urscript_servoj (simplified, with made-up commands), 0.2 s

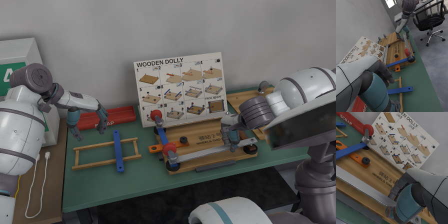R joints 144 41 -107 135 59 -84 96, 612 -66 75, 0 -8 -100, 100 0 0, 19, tips 22 38 153, 29 77 154, 6 78 154. L joints 93 70 -29 99 110 -94 -41, 658 432 211, 0 0 -100, -34 94 0, 50, tips 21 -23 153, 30 -93 155, 6 -93 154. Torso joints 281. Base. Camera -89 341 771, 80 -19 -57, -25 -97 -3
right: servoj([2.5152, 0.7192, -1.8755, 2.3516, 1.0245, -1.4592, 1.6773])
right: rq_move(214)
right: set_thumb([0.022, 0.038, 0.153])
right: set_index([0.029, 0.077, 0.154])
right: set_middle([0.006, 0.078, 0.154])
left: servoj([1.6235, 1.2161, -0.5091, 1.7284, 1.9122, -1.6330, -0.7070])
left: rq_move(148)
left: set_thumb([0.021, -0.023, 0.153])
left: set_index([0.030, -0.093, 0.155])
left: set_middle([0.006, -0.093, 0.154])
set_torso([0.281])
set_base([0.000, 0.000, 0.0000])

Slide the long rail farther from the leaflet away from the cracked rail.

right: servoj([2.5142, 0.7131, -1.8724, 2.3602, 1.0291, -1.4812, 1.7081])
right: rq_move(246)
right: set_thumb([0.025, 0.063, 0.144])
right: set_index([0.029, 0.059, 0.148])
right: set_middle([0.007, 0.068, 0.150])
left: set_thumb([0.022, -0.023, 0.153])
left: set_index([0.030, -0.094, 0.155])
set_base([0.000, 0.000, -0.0001])
